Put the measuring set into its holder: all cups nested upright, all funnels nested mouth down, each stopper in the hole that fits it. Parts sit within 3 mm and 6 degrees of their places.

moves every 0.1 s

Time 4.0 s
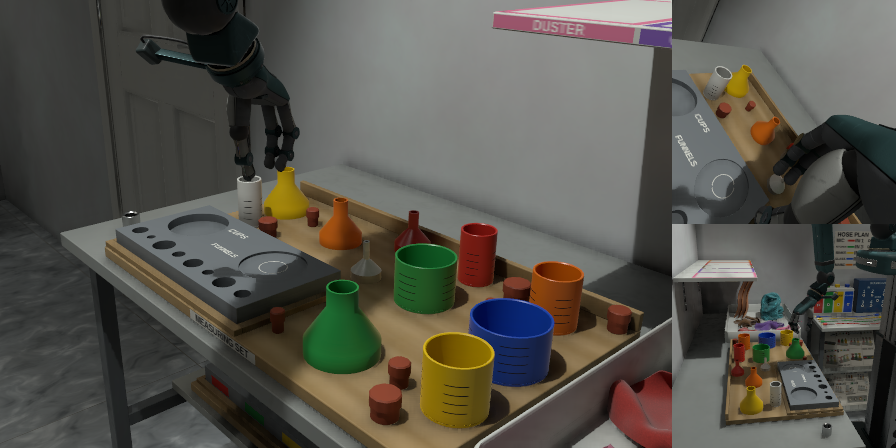C522 R481566463500600500551500586035t515522624i521571625m504572625e471425441

hold
R504499502501501500500t500504500i500497500m500496500
R508499504501502500500t501509499i500496500m500498500
R512498507501502500500t500503500m500497500
R516498509500502500500t501511497i500493498m500496499
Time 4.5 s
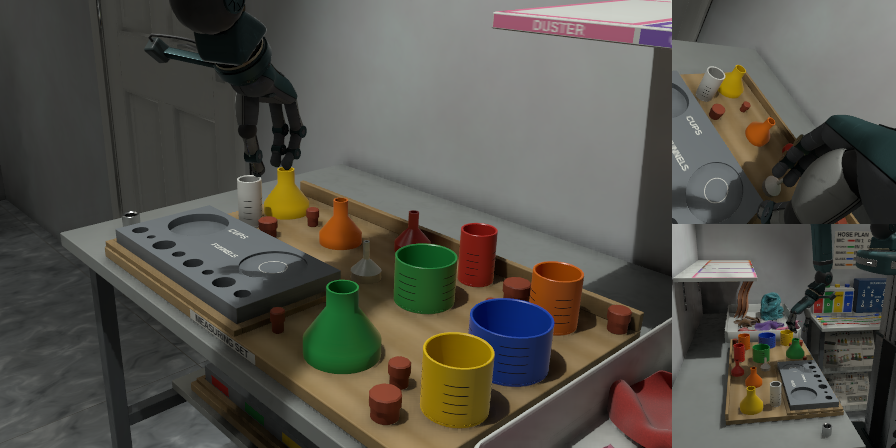C522 R484565465500600501553499585026t516528624i521568625m504569625e472424440

R521497512500503500500t499498500i500501500m500501500
R525496514500503500500t500508498i500495499m500498499
R527496514500503500500t499494502i500503502m500501501
R527496513500503500500i500502501
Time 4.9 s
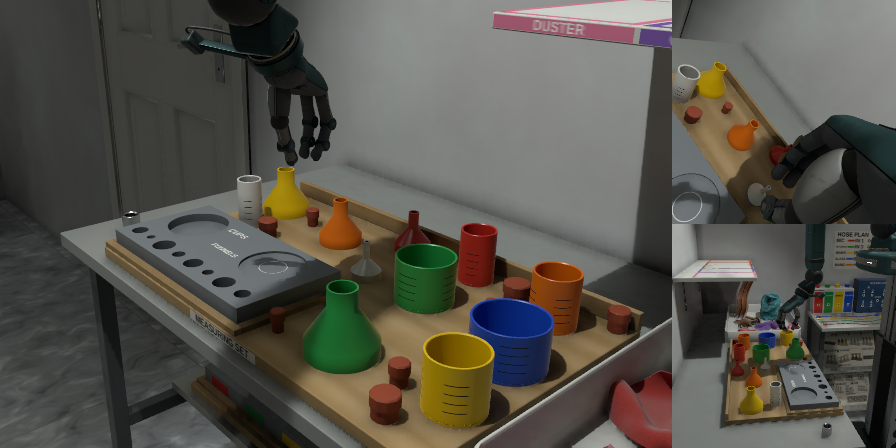C522 R494564471500600500557500582019t515532623i521565624m504567624e475423438

R527497513500503500500
R527498514500503500500
R526498514501503500500
R524498512501503500500
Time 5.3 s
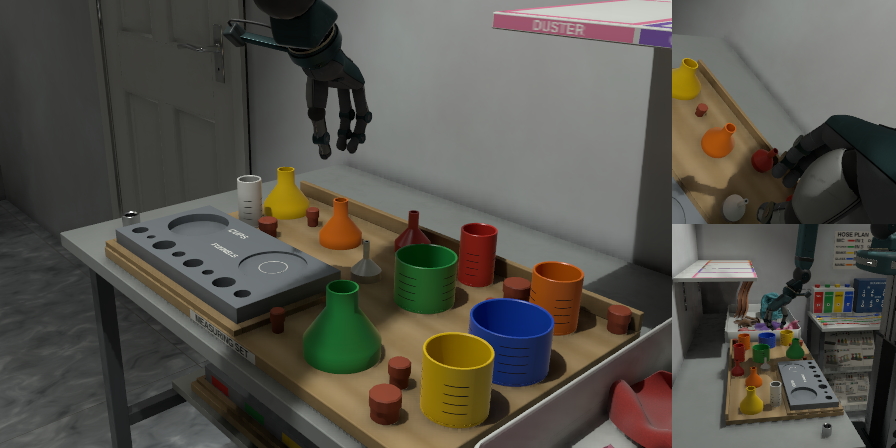C522 R505563477500600500561500580027t515526625i521568625m504568625e478424436

R521498510
R517498508500501499500
R513498506
R510499504500501500500
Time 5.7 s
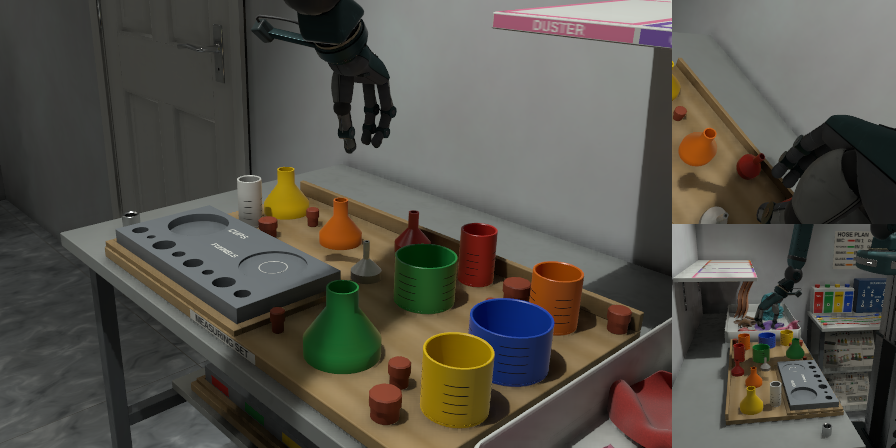C522 R512562481500600501562499578028t515526625i521568625m504568625e480426436

hold
hold
R500499500
hold
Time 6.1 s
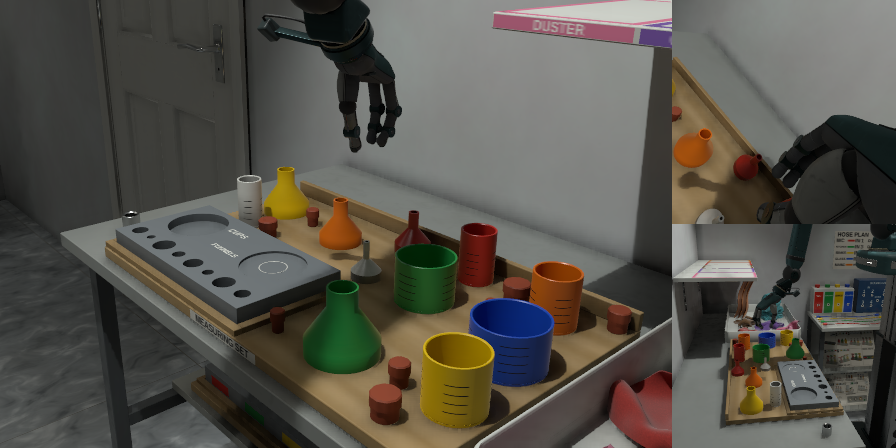C522 R514562482500600500563500578028t515526625i521568625m504568625e480426435

R500500500
R500504500e500504500
R500510500e500511500
R500517500e500517500
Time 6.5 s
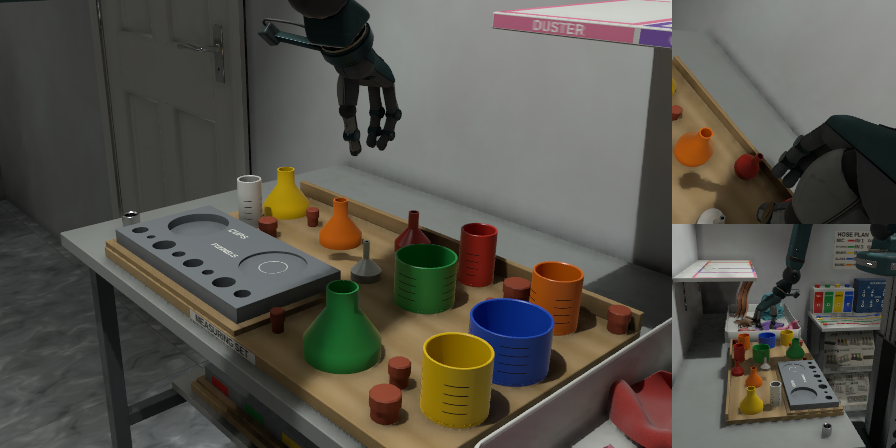C522 R514564482500600501563500578028t515526625i521568625m504568625e480428436

R500523500e501522501
R500525500e501524501
R500523500e501523501
R500520500e500521500
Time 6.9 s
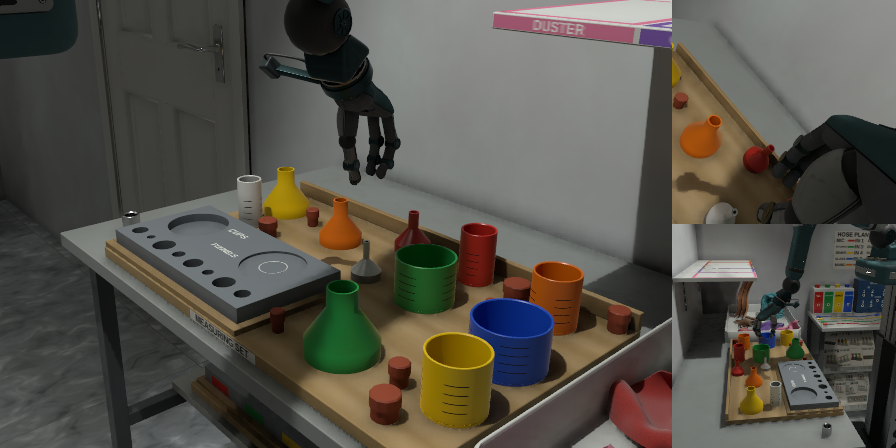C522 R514575482500600500563500578028t515526625i521568625m504568625e481438436

R500519499e500520500
R500520499e500520500
R500519500e500519500
R500518500e500519500
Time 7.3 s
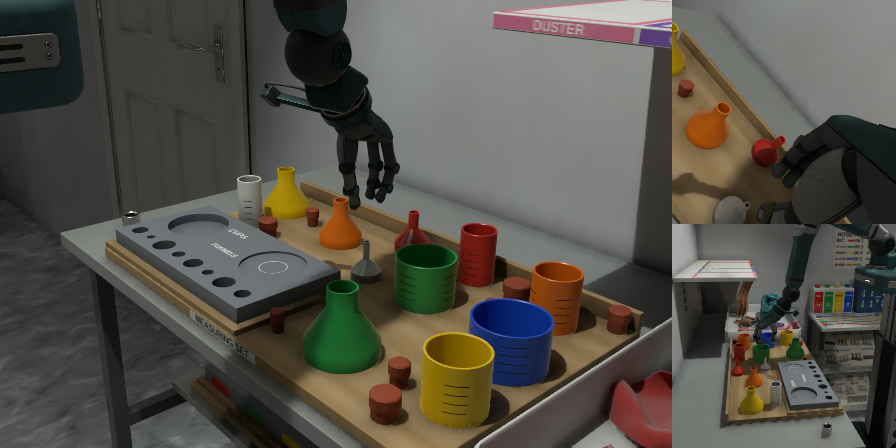C522 R514583482500600501563500578028t515526625i521568625m504568625e481447436

R500518500e500518500
R500519500e500519500
R500518500e500519499
R500514500e498515498
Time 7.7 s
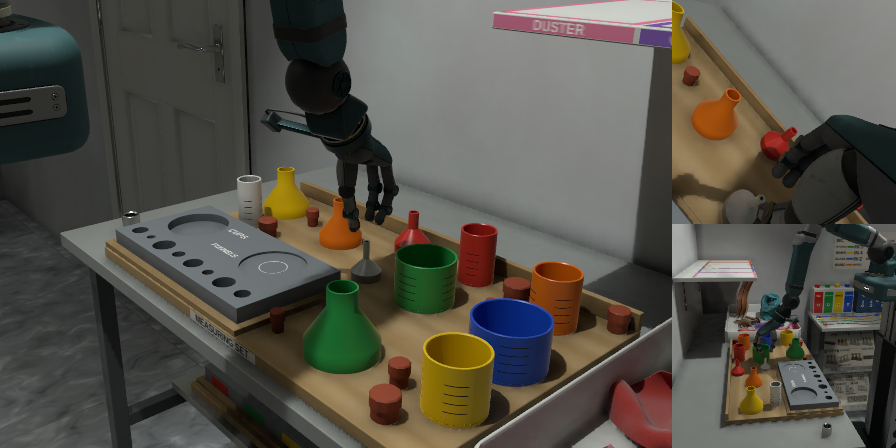C522 R514591482500600501563500578028t515526625i521568625m504568625e481455436

R500507500
hold
hold
hold
